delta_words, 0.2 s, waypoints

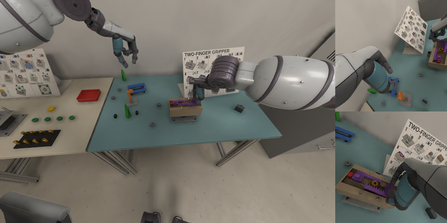R 156 436 443, -5 100 -6, 2 6 100, 4, tips 24 40 134, 28 72 136, 9 56 78. L -180 260 517, 0 100 0, -59 0 -80, 14, tips 21 -34 153, 23 -82 154, 8 -55 93. Base. Head 11 51. Camera 559, 0 77 63, 100 0 0

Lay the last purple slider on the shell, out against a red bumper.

R right 1 down 8 near 2 tipleft 2 close 4t502513494i502489494m500500500 L right 0 close 1t500500500i500501500m500500500 B500500500
